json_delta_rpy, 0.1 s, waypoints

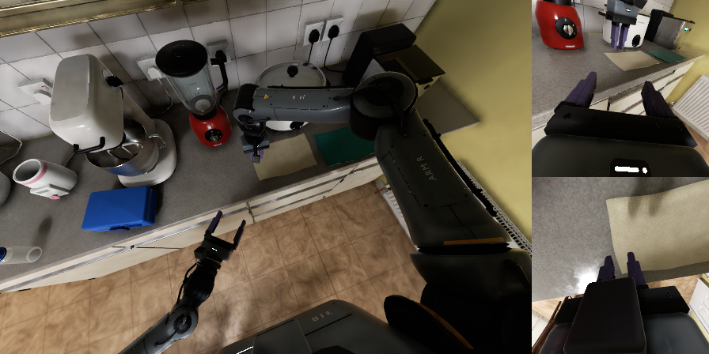R 565 -102 71, 0 0 -100, -6 -100 0, 26. L 347 61 82, 76 -64 -14, -64 -76 0, 80. Base. Camera 214 -19 704, 36 -13 -92, -33 -94 0

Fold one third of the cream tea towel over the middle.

{"right": {"position": {"x": 0.0, "y": 0.0, "z": -40.0}, "rotation": {"roll": 0.0, "pitch": 0.0, "yaw": 0.1}, "grip": 0.27}, "left": {"position": {"x": 0.0, "y": -0.3, "z": -0.2}, "rotation": {"roll": -0.1, "pitch": 0.2, "yaw": 0.4}}, "base": {"forward": 0.1, "left": -0.6, "turn_left": 0.0}}
